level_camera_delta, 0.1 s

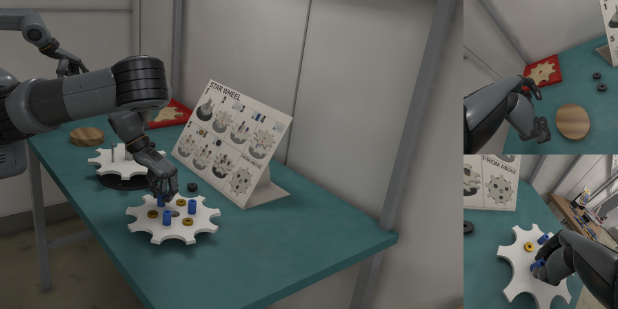R -134 606 1048, 0 100 -1, 92 -1 -39, 13, tips 17 33 123, 25 61 124, 6 62 124, -13 40 64. L -515 471 1536, 12 99 -7, -53 1 -85, 21, tips 17 -20 108, 26 -72 109, 6 -44 74, -13 -40 66. Base. Camera 1539, 4 41 91, 100 -9 0

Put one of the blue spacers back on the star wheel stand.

R500485500500500500487t502512496i499492498m500495498r500500497 L500500500t500500500i500500500m500499499r500500500 B500500500
